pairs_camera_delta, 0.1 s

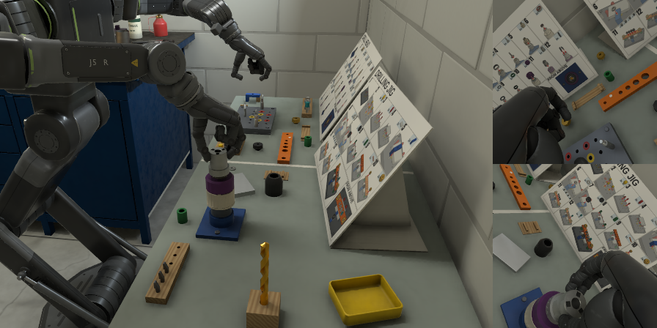R -57 -22 825, 1 88 47, 90 -21 39, 27, tips 15 25 124, 23 66 125, 7 68 125, -10 43 56, -22 42 51. L 15 -258 1287, 1 89 45, -99 -6 13, 33, tips 15 -14 108, 16 -80 109, 6 -44 74, -10 -41 66, -22 -40 60. Base. Camera 1334, -1 -89 -46

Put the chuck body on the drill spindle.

R: position x=+0 y=+1 z=+0 rotation rx=-0.3 ry=+18.6 rz=+9.7 grip=-15 thumb thumb_x=+3 thumb_y=+20 thumb_z=-5 index index_x=-1 index_y=-10 index_z=-3 middle middle_x=-1 middle_y=-10 middle_z=-3 ring ring_x=+0 ring_y=+0 ring_z=+0 little little_x=+1 little_y=-1 little_z=+1 | L: position x=+0 y=+0 z=+0 grip=+1 thumb thumb_x=+0 thumb_y=+0 thumb_z=+0 index index_x=+0 index_y=+0 index_z=+0 middle middle_x=+0 middle_y=+0 middle_z=+0 ring ring_x=+0 ring_y=+0 ring_z=-1 little little_x=+0 little_y=+0 little_z=+0 | base forward=+0 left=+0 turn_left=+0.0
